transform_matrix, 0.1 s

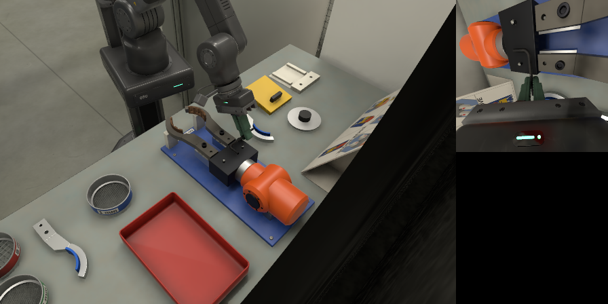R 570 81 89, 49 12 -87, -84 -22 -50, 5. Base. Camera 1059 -277 723, -55 34 -76, 51 86 2
matrix: 0.248 -0.839 0.485 0.570 -0.969 -0.216 0.122 0.081 0.003 -0.500 -0.866 0.089; gripper: 0.005
base: 0.000 0.000 0.000

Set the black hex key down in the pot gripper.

matrix: 0.248 -0.839 0.485 0.569 -0.969 -0.217 0.121 0.082 0.003 -0.500 -0.866 0.088
